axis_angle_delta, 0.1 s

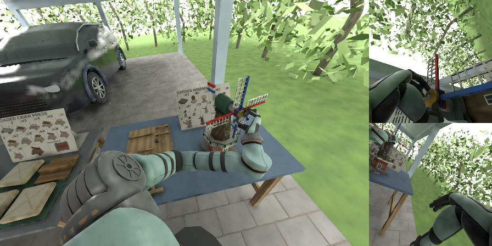R 331 -439 241, 21 35 -91, 87 35 34, 75, tips 13 -4 105, 18 83 105, 4 83 105. L 533 230 352, 33 94 3, -81 30 -50, 16, tips 13 -19 91, 14 -58 92, 5 -37 57. Base. Head 48 36. Camera 112 63 667, 47 60 -65, 74 -67 -9

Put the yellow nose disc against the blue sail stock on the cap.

right position: 0.0 0.0 0.0; gripper: 7.5; thumb: 0.0 0.0 0.0; index: 0.0 -0.1 0.0; middle: 0.0 0.0 0.0
left position: 0.0 0.0 0.0; gripper: 1.3; thumb: 0.0 -0.2 -0.1; index: 0.1 0.3 -0.1; middle: 0.0 0.0 0.1
base: 0.0 0.0 0.0
head: -0.1 0.0
